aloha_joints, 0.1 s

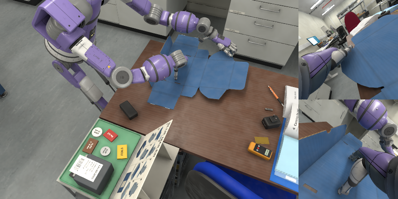R joints 76 4 -67 69 72 -62 -49, 459 145 755, 0 3 -100, -13 99 2, 96, tips 15 -10 122, 21 105 124, 4 106 125, -13 107 121. L joints 54 27 -7 64 31 -38 -2, 658 365 750, 26 -1 -97, -96 -9 -26, 0, tips 64 -96 80, 23 -80 105, 5 -84 111, -14 -78 106. Torso joints 411. Base. Camera 768 -765 1771, -29 52 -80, 90 44 -4
[0.949, 0.466, -0.114, 1.113, 0.535, -0.670, -0.040, 0.00, 0.064, -0.096, 0.080, 0.023, -0.080, 0.105, 0.005, -0.084, 0.111, -0.014, -0.078, 0.106, 1.319, 0.072, -1.162, 1.201, 1.258, -1.076, -0.856, 1.00, 0.015, -0.010, 0.122, 0.021, 0.105, 0.124, 0.004, 0.106, 0.125, -0.013, 0.107, 0.121, 0.411, 0.000, 0.000, 0.000]

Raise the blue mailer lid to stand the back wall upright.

[0.949, 0.465, -0.116, 1.113, 0.539, -0.666, -0.046, 0.00, 0.064, -0.096, 0.080, 0.024, -0.079, 0.105, 0.005, -0.085, 0.111, -0.014, -0.078, 0.106, 1.313, 0.071, -1.164, 1.188, 1.255, -1.070, -0.862, 1.00, 0.015, -0.008, 0.122, 0.021, 0.106, 0.125, 0.002, 0.105, 0.125, -0.013, 0.107, 0.121, 0.410, 0.000, 0.000, 0.000]
